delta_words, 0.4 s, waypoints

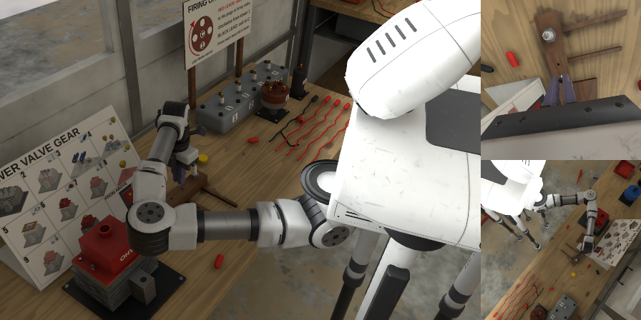R -132 864 931, 0 100 0, 83 0 -56, 9. Base. Camera 957, 3 64 76, 100 -5 0

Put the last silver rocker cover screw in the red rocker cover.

R left 46 up 71 near 121 tipaway 0 close 9 B500500500
